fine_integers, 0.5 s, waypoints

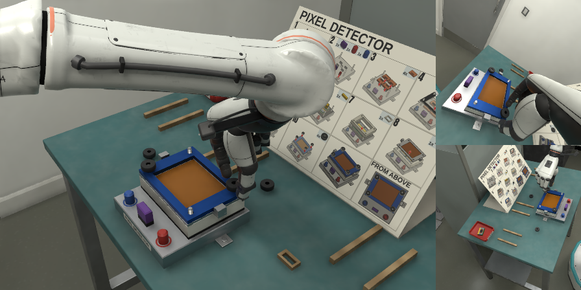R 542 -147 101, 2 -1 -100, 43 90 0, 22, tips 21 36 177, 21 97 178, 9 62 105, -14 57 94, -30 55 85. Base. Camera 68 -517 611, 61 52 -59, 64 -77 -2
54198,-14728,10083,6893,30399,-109,2179,2128,3620,17665,2144,9675,17808,908,6183,10487,-1384,5721,9396,-3046,5532,8450,0,0,0

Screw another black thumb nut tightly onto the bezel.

54125,-14692,9689,5442,30899,4,964,2144,4454,17666,2167,8767,17820,895,6222,10476,-1384,5722,9404,-3027,5534,8459,7,12,0
